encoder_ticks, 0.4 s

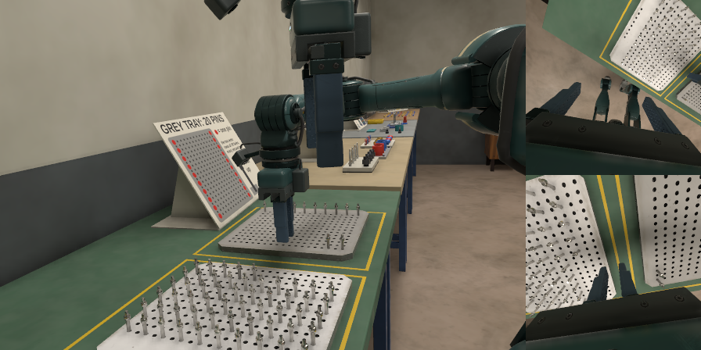R joints 85 45 -89 107 -94 89 -99, 437 -178 75, -1 0 -100, -32 -95 0, 20. L joints 111 37 -85 106 -68 102 -107, 397 126 268, 0 0 -100, 0 -100 0, 110. Torso joints 384. Base. Camera 436 520 319, 5 -98 -19, -100 -4 -7
3014,2559,1041,3270,981,3064,923,20,3314,2466,1085,3256,1272,3210,826,110,384,0,0,2048

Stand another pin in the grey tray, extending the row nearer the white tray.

3011,2418,1041,3101,969,3057,901,20,3315,2465,1085,3255,1273,3211,827,110,384,0,0,2048
